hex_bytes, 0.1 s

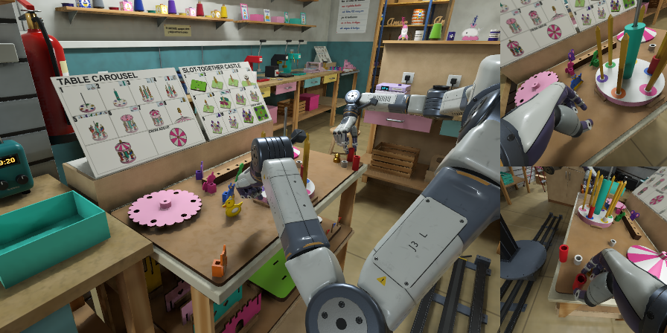R 414 414 1155, 22 93 -30, -81 0 -59, 19, tips 15 23 124, 15 70 126, 6 43 74, -10 40 66, -22 39 59. L 39 384 690, 28 93 25, 66 0 -75, 11, tips 15 -28 125, 15 -65 126, 6 -43 74, -10 -40 66, -22 -39 59. Base. Camera 471, 0 39 92, 100 0 0

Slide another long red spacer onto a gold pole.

800800800800800800DE080180D8008027EE800800800800800800800800800800800800800800800800E3A800800800800800800800800800800800800800800800800800800
